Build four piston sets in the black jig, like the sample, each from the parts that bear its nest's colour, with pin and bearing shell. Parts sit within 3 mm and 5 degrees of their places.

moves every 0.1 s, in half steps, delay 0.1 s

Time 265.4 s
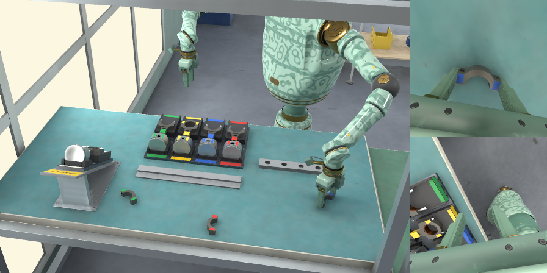C535 R485751716500600500533500594051e494686787 L614788563502600499570499571071e658693605

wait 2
L500486503
L495474509500502500500
L480466526500506500500
L462464545500510500500
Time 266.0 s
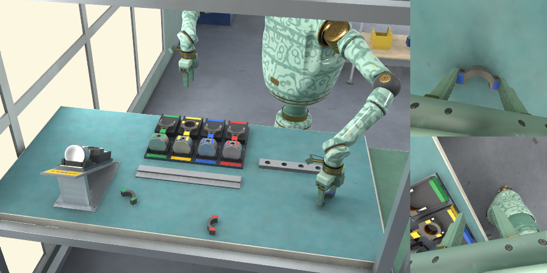C535 R485751716500600500533500594051e494686787 L614785564502600499571500571071e659692605

L447464562502516499500
L436466573503518500500
L431468580501520502500
L430468583500520500500
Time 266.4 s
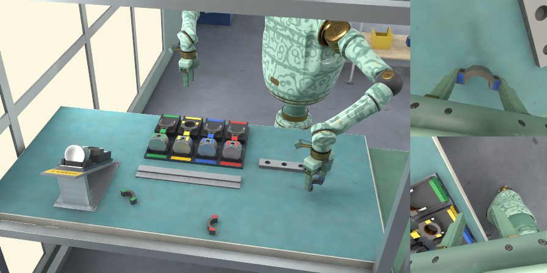C535 R485751716500600500533500594051e494686787 L603778576502600499577499563071e660690605

L432468582502520499500e470504491
L431468580502520499500
L431470580503520500500
L431472580501520502500
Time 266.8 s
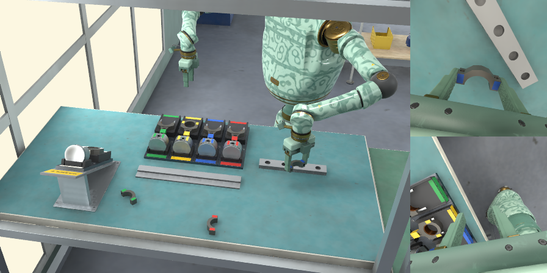C535 R485751716500600500533500594051e494686787 L587771593502600499586499551071e654691604

L432472579500518500500
L431472580500518500500
L431474580500520500500
L431474580500520500500
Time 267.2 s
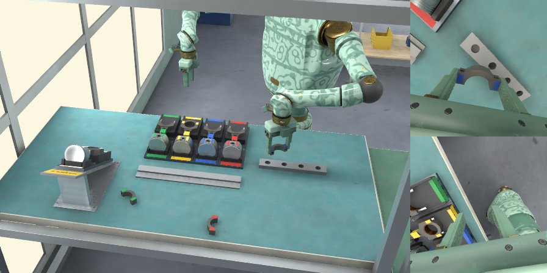C535 R485751716500600500533500594051e494686787 L572765611501600499593499538071e642695602

L432476582502520499500
L432478582502520499500
L431484580501520502500
L429494578501520502500
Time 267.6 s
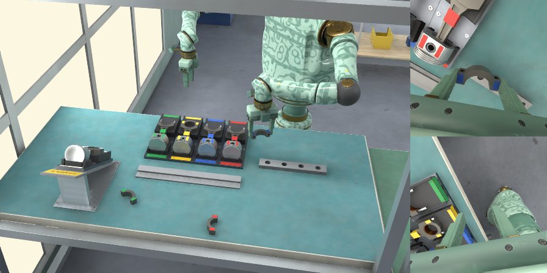C535 R485751716500600500533500594051e494686787 L556760628502600499597498523071e623698603

L431506580501520502500
L431512580498520501500
L429516581498518501500
L429518581501518502500
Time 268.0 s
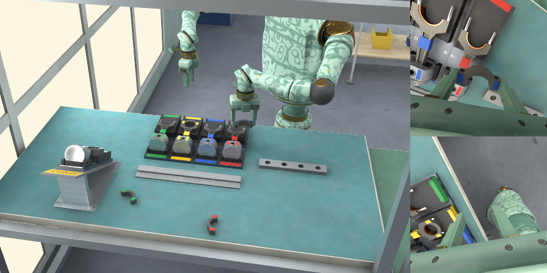C535 R485751716500600500533500594051e494686787 L541761646502600499600498508071e602701610

L429518578501520502500
L431520577501520502500
L434520575500518503500
L441522567500516503500
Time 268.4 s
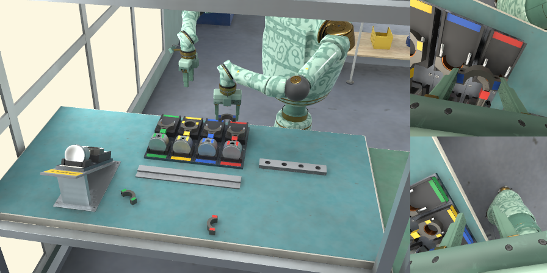C535 R485751716500600500533500594051e494686787 L527765661502600499600498495071e584705624

L457530549500512503500
L473538531501508502500
L487534513
L497524502
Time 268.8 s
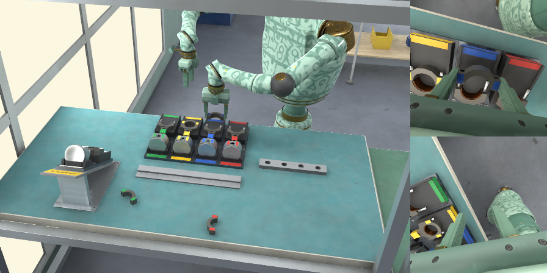C535 R485751717500600500533500594051e494686787 L515772675502600499599498484071e575709637

L502514499500500503500
hold
hold
hold
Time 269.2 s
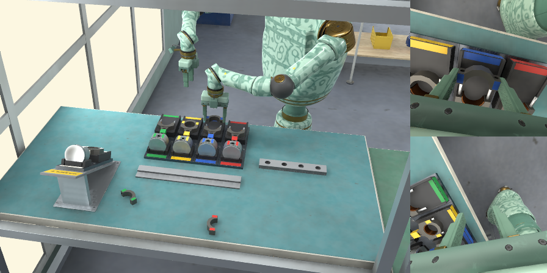C535 R485751716500600500533500594051e494686787 L515776675501600499599499484071e576712638

L502500499
L500502497500500497500
L500504497499500496500
L500506497498498494500
L500506497498498494500
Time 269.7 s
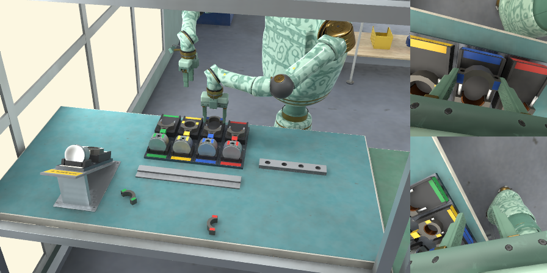C535 R485751716500600500533500594051e494686787 L515777675503600499599497484071e575712639

L500504497
hold
L499500498
hold
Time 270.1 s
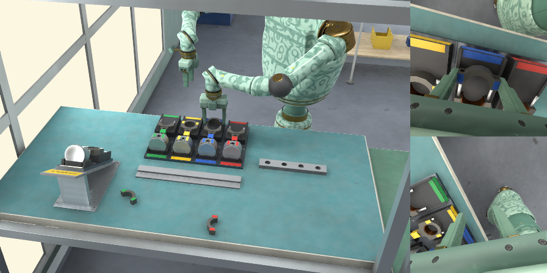C535 R485751716500600500533500594051e494686787 L515778674505600498599494484071e574712640

L500500500501500504500
L502502499502500509500
L501502494
L500500490
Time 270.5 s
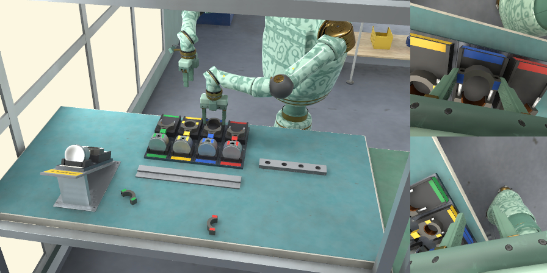C535 R485751716500600500533500594051e494686787 L514778674502600498599498484071e576713639

L499500488
L500498490
L500498490
L500498490
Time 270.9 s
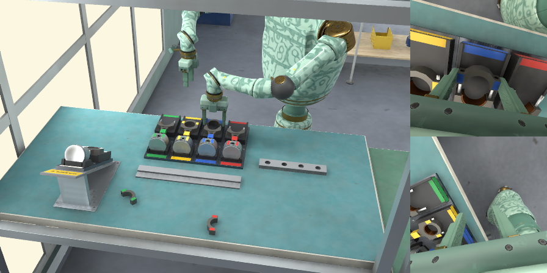C535 R485751717500600500533500594051e494686787 L514779672502600499599498484071e576713638

L500498490
L499498488
L499498488
L500498490500500503500
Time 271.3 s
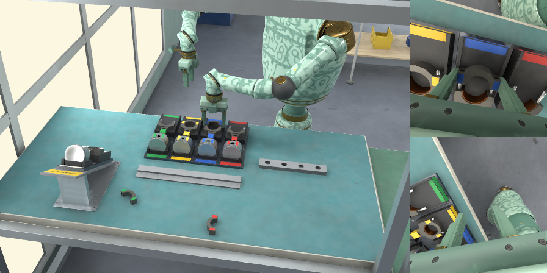C535 R485751716500600500533500594051e494686787 L514779669502600499599498484071e577713637

L500498490
L500498490500500500500
L500498490
L498498491
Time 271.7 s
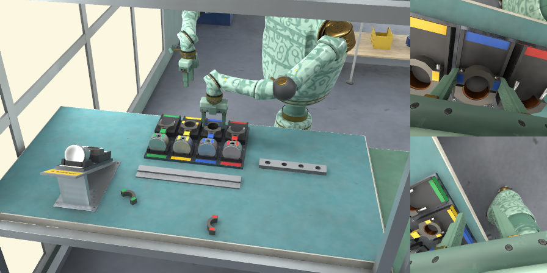C535 R485751716500600500533500594051e494686787 L513779667501600499599499484071e578712636

L499498493
hold
hold
hold
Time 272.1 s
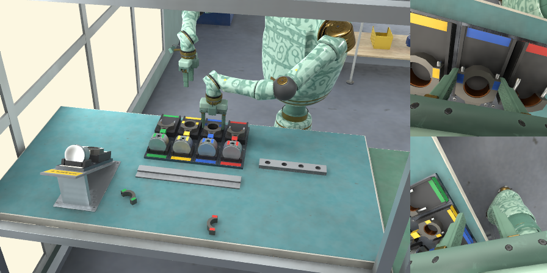C535 R485751717500600500533500594051e494686787 L513779666501600499599499484071e578712636

L500500497500500500517
hold
hold
hold
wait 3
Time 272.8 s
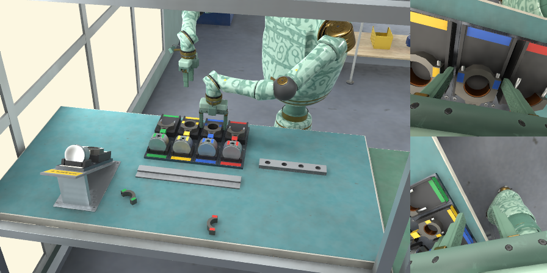C535 R485751716500600500533500594051e494686787 L513779665501600499599499485088e578712636

hold
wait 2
L501490502
L501480502
L501468502
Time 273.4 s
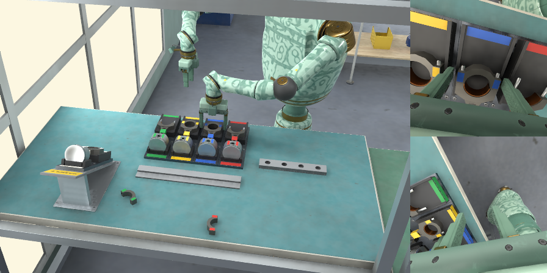C535 R485751716500600500533500594051e494686787 L513778665501600499599499484088e578712635

L501460502
L500466500501500502500
L501478502
L502488499
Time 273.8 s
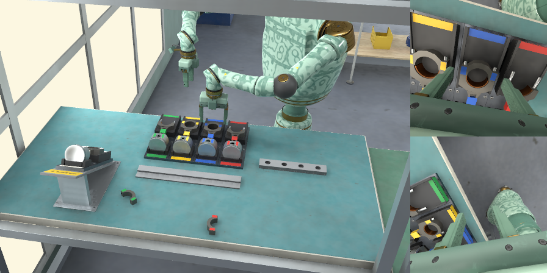C535 R485751716500600500533500594051e494686787 L513771665500600499599500484088e577709633

hold
hold
hold
L501500502
B501500499
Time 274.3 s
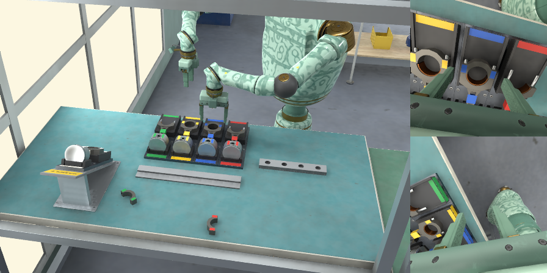C535 R485751716500600500533500594051e494686787 L513770665500600500599500485088e578708633

B503499497
B505499496
B507498496
B509498495
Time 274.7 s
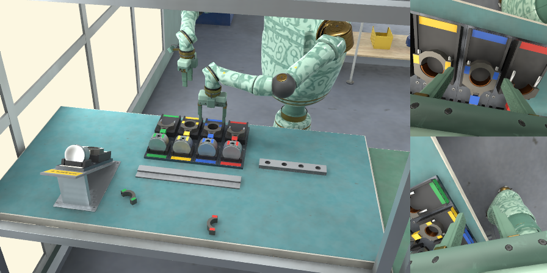C535 R483751717500600500534500594051e493686788 L511770666500600499599500484088e576708633

B511498494
B512497493
B514497492
B515497491
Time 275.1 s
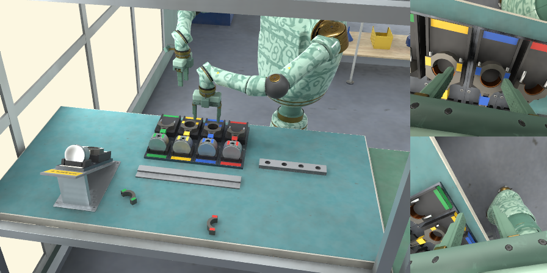C535 R479751718500600500536500593051e490686788 L506770666500600500598500482088e569708632

B517496490
B518495489
B519495488
B521495488
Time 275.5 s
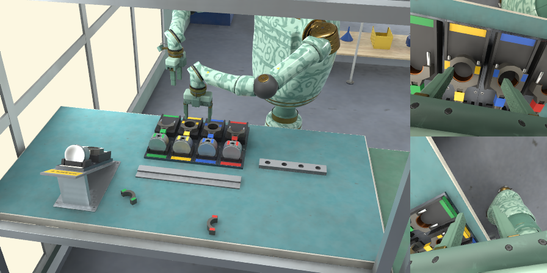C535 R471751720500600500538500592051e484686790 L497770667500600500598500479088e559708631

B522495487
B523495486
B523495486
B524494486
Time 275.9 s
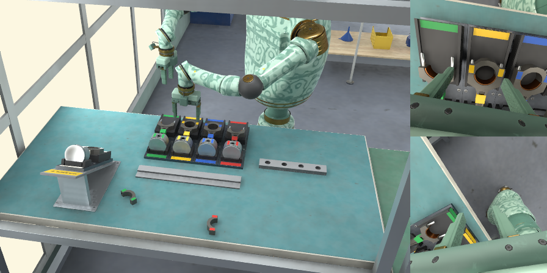C535 R460751723500600500543500590051e477686792 L483770669500600500597500475088e546708630

B525494485
B526494484
B526494484
B527494484
